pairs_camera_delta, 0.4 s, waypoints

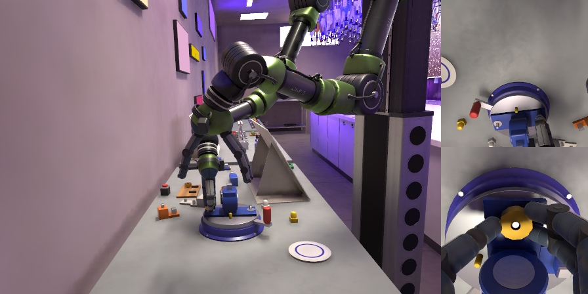R -31 170 974, 4 98 18, -8 -18 98, 20, tips 0 -20 145, 12 17 146, -12 19 147. L -13 57 705, 4 98 18, -96 -1 29, 126, tips 0 75 145, 12 -74 147, -12 -74 147. Base. Camera 415, -4 -98 -18

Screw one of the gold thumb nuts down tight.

R: position x=+0 y=+0 z=-1 rotation rx=+0.8 ry=+19.3 rz=+4.0 grip=-15 thumb thumb_x=+0 thumb_y=+9 thumb_z=-4 index index_x=+0 index_y=-7 index_z=-2 middle middle_x=+0 middle_y=-8 middle_z=-3 | L: position x=+0 y=+0 z=+0 rotation rx=-0.1 ry=+0.2 rz=+0.0 | base forward=+0 left=+0 turn_left=+0.0
